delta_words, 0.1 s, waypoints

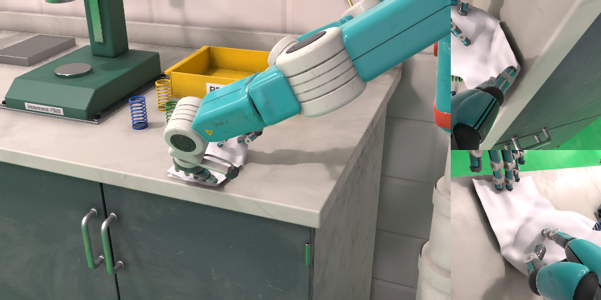R 35 446 892, 14 99 -3, -96 14 23, 0, tips 20 55 58, 17 92 67, 3 27 42, -7 24 39, -14 25 36. L -77 472 769, -28 95 -12, -17 -17 -97, 20, tips 36 -69 49, 18 -95 63, 3 -101 66, -11 -97 63, -26 -82 55. Camera 1324, -2 45 89, 100 4 0

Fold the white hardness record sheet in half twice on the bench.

R right 20 down 10 away 39 ccw 18t500500500i500500500m500500500r501500501l501499500 L right 1 down 4 near 2 tipnear 2 close 15t500500500i499504505m505504504r500500500l500500501
